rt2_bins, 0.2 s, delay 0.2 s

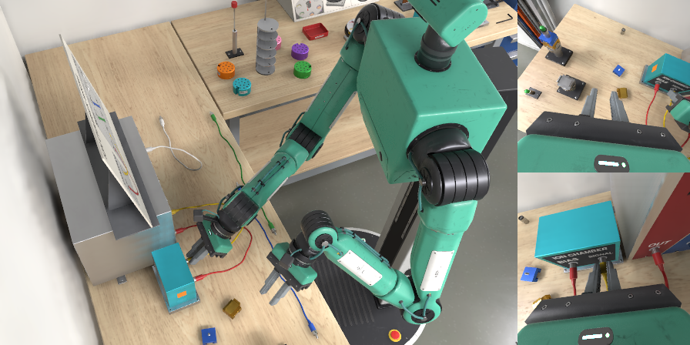R 627 123 63, 65 17 -74, 25 -97 -1, 12. L 452 312 175, 55 31 -78, 49 -87 0, 25. Base. Camera 611 823 1327, -13 -60 -79, -99 17 4

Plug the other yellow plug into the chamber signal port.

0 127 128 129 128 128 128 192 128 128 128 128 128 128 197 128 128 128
